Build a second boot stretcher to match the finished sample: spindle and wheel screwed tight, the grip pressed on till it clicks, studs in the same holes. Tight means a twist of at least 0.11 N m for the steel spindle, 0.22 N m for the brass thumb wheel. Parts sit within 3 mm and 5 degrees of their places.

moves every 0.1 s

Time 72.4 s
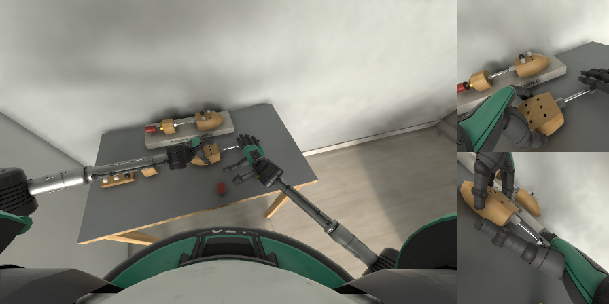C556 R520650343498595531469469590096t623519541i523641600m504653602r482645597l460622586e582597241 L478639343537592510525500403076t516496624i524406625m506405625r490457556l478458551e394569274 E500554

R508492480
R502497493i502501498
Ri501501498
Ri500500499
hold
hold
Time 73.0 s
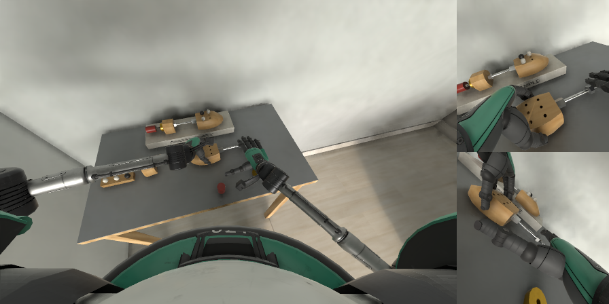C556 R522648338498595531469470590096t623519541i527643596m504653602r482645597l460622586e585596237 L479639343537592510525500403076t516496624i524406625m506405625r490457556l478458551e394569274 E500554

R502503499
R503507498
R504514497
R502517498
R499516505i500498504
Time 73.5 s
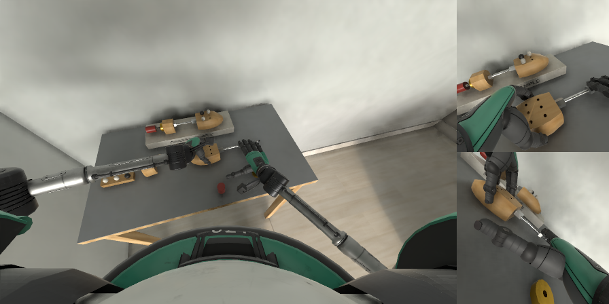C556 R523653337497595532469469590096t623519541i526649590m504653602r482645597l460622586e584597235 L479639343537592510525500403076t517496624i524406625m506405625r490457556l478458551e394569274 E500554

R496513513i500494509
R493510518i502492511
R493510519i502488515
R493512519i504489513
R493512519i504491510
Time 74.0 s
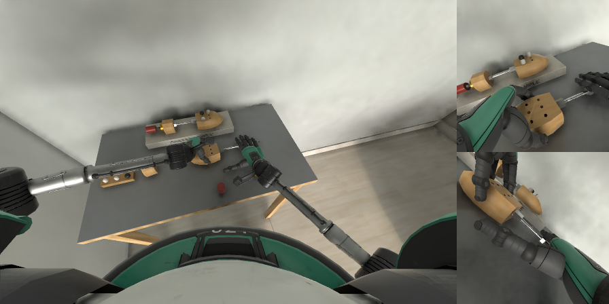C556 R519655346496594534469467589096t623519541i528644597m504653602r482645597l460622586e579599242 L479638343536593510525501403076t517496624i524406625m506405625r490457556l478458551e394569274 E500554

R492513518i504495505
R492513518i502500499
R494504514i499502497
R498494507i496501497
R505487490i493500499
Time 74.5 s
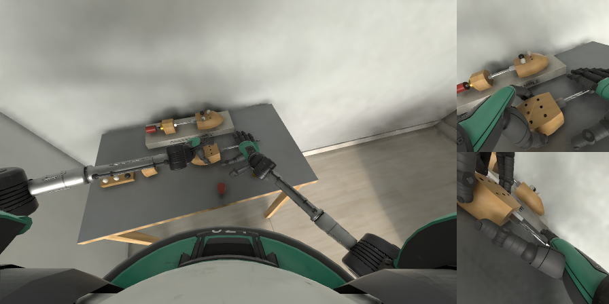C556 R517655352497595532469469590096t623519541i528643596m504653602r482645598l460622586e575599248 L479639342537593510525500403076t517496624i524406625m506405625r490457556l478458551e395569274 E500554

R511482474i494500500e523495481
R514483465i499500501
R513487467i503500501
R509496479
R504505490i502500501
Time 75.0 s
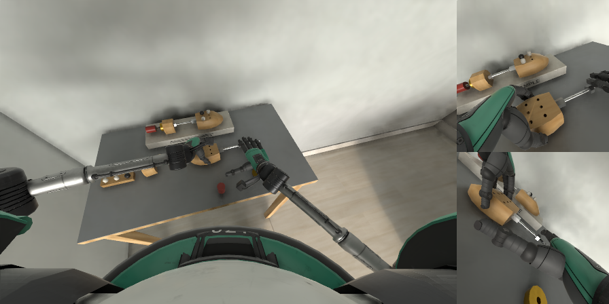C556 R522649337498595531469469590096t623519541i526644596m504653602r482645598l460622586e585596237 L478639343537592510525500403076t517496624i524406625m506405625r490457556l478458551e394569274 E500554

R502513496
R501517498
R499516505i500497503
R495513513i502496504
R493511518i503494508
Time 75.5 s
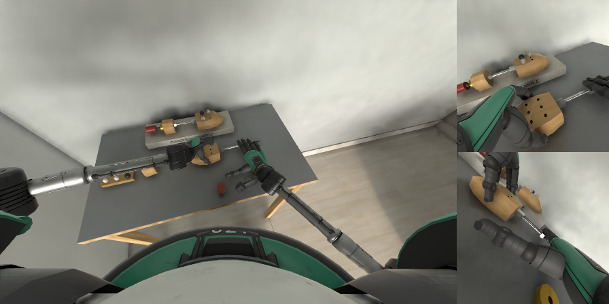C556 R521654340497594533469468589096t623519541i526648590m504653602r482645598l460622586e582597237 L478639343537592510525500403076t517496624i524406625m506405625r490457556l478458551e394569274 E500554

R493510519i503487514
R493510519i503488514
R493511519i502487514
R492511518i500491510
R493511517i498493507 Lt499454490i498524500m501523497
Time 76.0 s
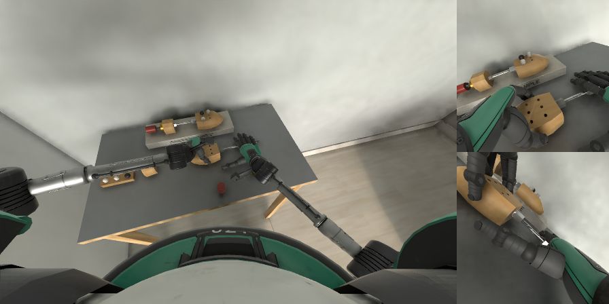C556 R518656349496594533469467589096t623519541i529639601m504653602r482645598l460622585e576599245 L479638343536593510525501403076t517496624i524406625m506405625r490457556l478458551e394569274 E500554

R494504514i496498503
R497495507i495503498
R504488490i496506493
R511483473i498510488e524494481
R515483465i502505494
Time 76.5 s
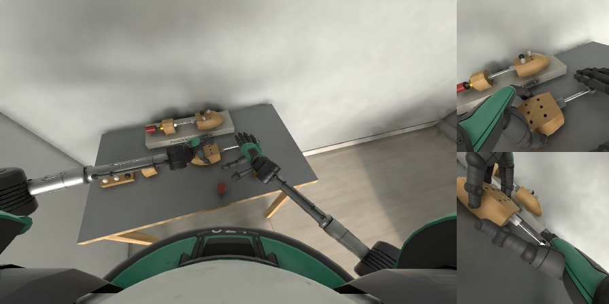C556 R519651345498595531469469590096t623519541i523645596m504653602r482645598l460622585e579598244 L479639342537592510525500403076t517497624i525406625m507405625r490457556l478458551e394569273 E500554

R514486468i504504495
R508493480i503500500
Ri502499501
Ri501498502
R500501501i500498502
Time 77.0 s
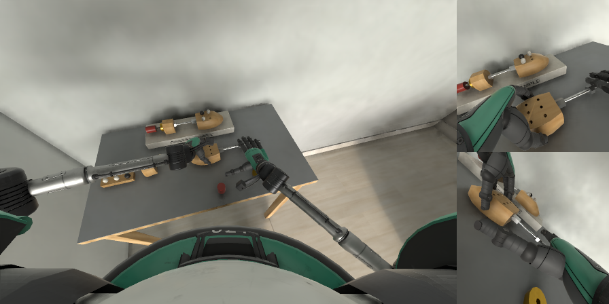C556 R522648338498595531469470590096t623519541i527644596m504653602r482645598l460622585e586596237 L479639343537592510525500403076t517496624i525406625m507405625r490457556l478458551e395569273 E500554

hold
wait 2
R500485500 L500505500
R499468501 L500503500
R494458504501500502500
R486458507502501503500
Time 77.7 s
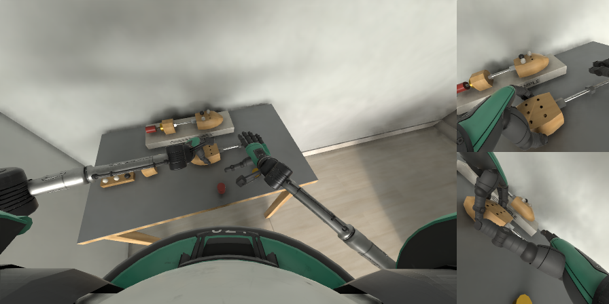C556 R521637338497595532469469590096t623519541i527644596m504653602r482645598l460622585e588595238 L478639342537593509525500403076t516496624i524406625m507405625r490457556l478458551e394569273 E500554

R472467513503502504500
R460478517503502504500
R459486517503501504500
R467488514502501503500e474506516
R482493508 L499503499500500501500
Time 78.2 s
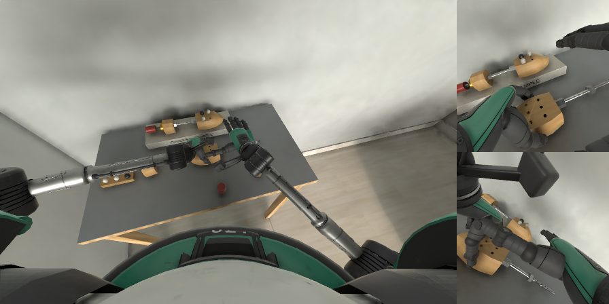C556 R504626345492593536474463589096t623519541i527644596m504653602r482645598l460622585e574599246 L479639342537592509525500403076t516496624i525406625m507405625r490457556l478458551e395569273 E500554

R494497503 Lt501454491m499523498
hold
hold
hold
hold
Rt499498504i499498502m500499502
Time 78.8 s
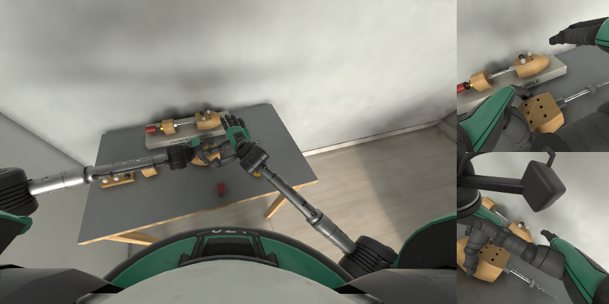C556 R502625346491593536474463589096t623519541i527644596m504653602r482645598l460622585e573600247 L479639342537593510525500403076t516496624i524406625m507405625r490457556l478458551e394569273 E500554

Rt490486529i496490511m499480516r500491508l500499501
Rt469475554i492477520m499432523r502452523l502481514
Rt441472565i491468523m501400491r506410504l511438514
Rt415482552i493472516m503416455r507410465l517421485
Rt427493529i496483508m502459452r505446447l514441462
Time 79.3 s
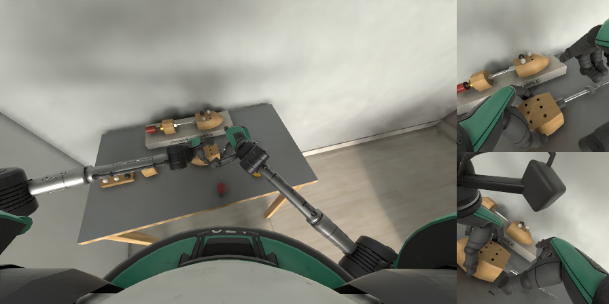C556 R502625346491593536474463589079t565488613i517612621m505552600r488555604l468561599e573600247 L479639342537593510525500403076t516496624i524406625m507405625r490457556l478458551e394569273 E500554

Rl510477464
Rm500499493l504498482
Rt490501500m500500498
Rt493502500i500495501r500500499l501501496
Rt495507502i500487502
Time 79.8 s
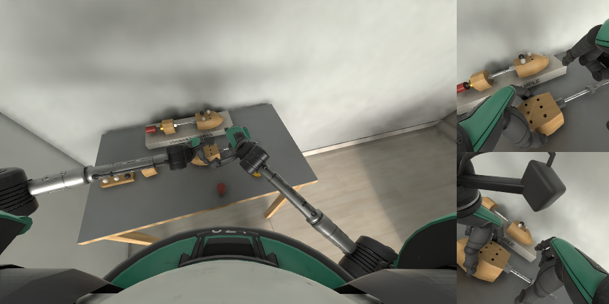C556 R502625346491593536474463589069t516488623i515602624m506544574r490540566l479539560e573600247 L478639342537593510525500403076t516496624i524406625m507405625r490457556l478458551e394569273 E500554

Rt498512501i500483501
Rt500514501i500486501 Lt502454491m499523497
Rt500511500i500488500
Rt500510500i500494500
Rt500512500i500495500
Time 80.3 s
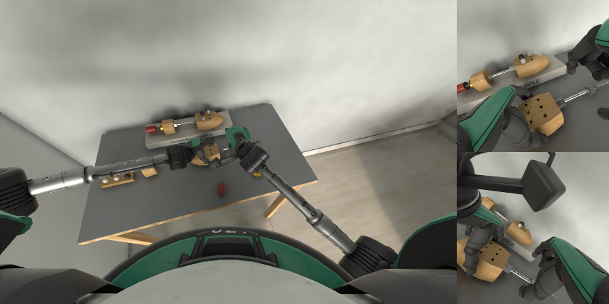C556 R502625346491593536474463589041t515506625i515583625m506544574r490540566l479539559e573600247 L479639342537593510525500403076t516496624i524406625m506405625r490457556l478458551e394569273 E500554

Rt500507500i500499500
Rt501510500i501486499m500500498r500500498l500500499
Rt500500499i500497500m501500500r501500500l500499500
Rt500502500r500500501
Rm500500501r500500501
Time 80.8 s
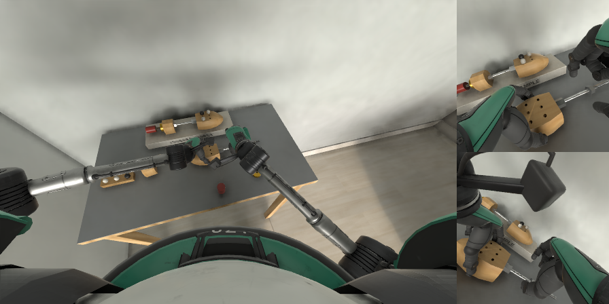C556 R502625346491593536474463589031t515514624i515577625m507543574r490540566l478539559e573600247 L479639342537593510525500403076t516496624i524406625m506405625r490457556l478458551e394569273 E500554

hold
Rt500501500
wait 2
R491510504t500504500i500496500
R483520507t500505499i500495499l501501500
R480526508t501519497i502482497m500500498r500501498l501501498
